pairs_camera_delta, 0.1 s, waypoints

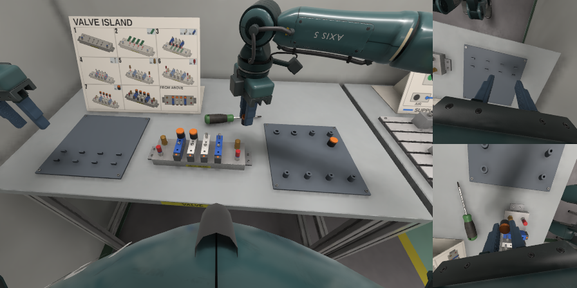R 77 -69 475, 0 67 74, 27 71 -65, 21. L -409 -48 406, 0 66 75, -100 -6 5, 45. Base. Head 0 48. Camera 424, 0 -67 -74

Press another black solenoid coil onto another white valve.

R: position x=-71 y=+6 z=-1 rotation rx=+0.2 ry=-0.6 rz=+0.3 grip=-11 | L: position x=+0 y=+0 z=+0 | base forward=+0 left=+0 turn_left=+0.0 | head pan=-0.3 tilt=-0.2
